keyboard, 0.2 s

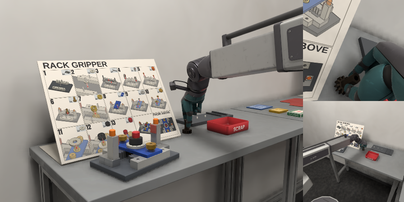R 128 244 985, 0 100 0, -8 0 100, 0, tips 15 38 121, 17 62 122, 7 32 74, -8 28 67, -17 30 59. Camera 280, 0 16 99, 100 1 0

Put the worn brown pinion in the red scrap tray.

> r1 w1 middle 0 0 -1 ring 0 0 -2 little -1 1 -2
